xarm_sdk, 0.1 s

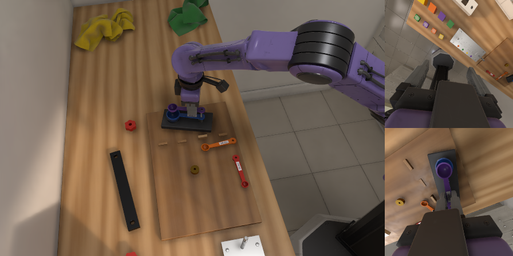R 342 -646 91, -4 -4 -100, -67 -74 6, 14. L 525 -21 346, 0 0 -100, 0 -100 0, 94. Base. Camera 681 -154 848, -32 -47 -82, -81 59 -2
right.set_servo_cartesian([342.0, -646.1, 91.2, 176.7, -0.1, -41.8])
right.set_gripper_position(125)
left.set_servo_cartesian([525.3, -21.1, 345.6, -180.0, 0.0, 0.0])
left.set_gripper_position(850)
base.move(0.0, 0.0, 0.0)

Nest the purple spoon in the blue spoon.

right.set_servo_cartesian([343.3, -646.4, 89.1, 176.2, -0.2, -41.6])
right.set_gripper_position(0)
left.set_servo_cartesian([525.2, -21.0, 345.6, -180.0, 0.0, 0.0])
base.move(0.2, 0.0, 0.0)
